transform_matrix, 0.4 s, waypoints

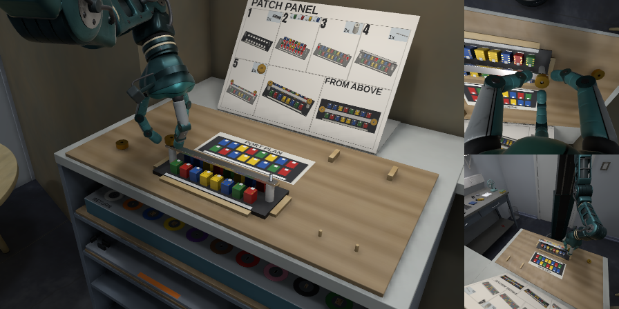R 530 -96 80, 1 0 -100, 76 65 0, 38, tips 0 -27 152, 23 13 152, -24 14 152. Base. Camera -178 -289 464, 86 9 -51, 10 -99 0
matrix: -0.647 0.762 0.005 0.530 0.762 0.647 0.000 -0.096 -0.004 0.004 -1.000 0.080; gripper: 0.038; thumb: 0.000 -0.027 0.152; index: 0.023 0.013 0.152; middle: -0.024 0.014 0.152
base: 0.000 0.000 0.000

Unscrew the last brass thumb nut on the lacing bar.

matrix: -0.651 0.759 0.006 0.530 0.759 0.651 0.001 -0.095 -0.003 0.005 -1.000 0.077; gripper: 0.032; thumb: 0.000 -0.022 0.152; index: 0.019 0.011 0.152; middle: -0.021 0.012 0.152
